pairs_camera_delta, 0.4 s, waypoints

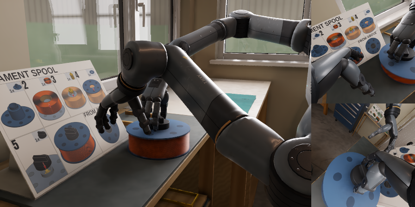R 7 57 910, 0 97 23, -38 21 -90, 74, tips 17 1 124, 28 91 125, 6 92 124, -13 40 67. L -72 57 748, 17 86 47, 84 12 -53, 96, tips 17 13 122, 29 -106 123, 6 -107 125, -18 -107 121. Camera 361, -1 -97 -23

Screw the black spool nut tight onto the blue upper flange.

R: position x=+1 y=+0 z=+0 grip=-10 thumb thumb_x=+0 thumb_y=+1 thumb_z=+0 index index_x=-1 index_y=-9 index_z=+0 middle middle_x=+0 middle_y=-8 middle_z=+0 ring ring_x=+0 ring_y=+0 ring_z=+0 | L: position x=+0 y=-1 z=+0 thumb thumb_x=+0 thumb_y=+0 thumb_z=+0 index index_x=+0 index_y=+0 index_z=+0 middle middle_x=+0 middle_y=+0 middle_z=-1 ring ring_x=+0 ring_y=+1 ring_z=+0
